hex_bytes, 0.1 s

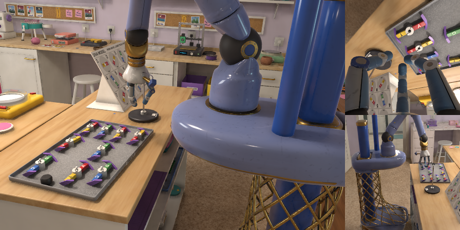R -117 362 1002, -3 98 21, -98 2 -22, 20, tips 0 -30 147, 10 6 147, -10 6 147. Base. Camera 1270, 2 38 93, 100 -4 0

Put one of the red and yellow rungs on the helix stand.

85C8EF8A885B7BD955DC9800800800800800800800800800800800800
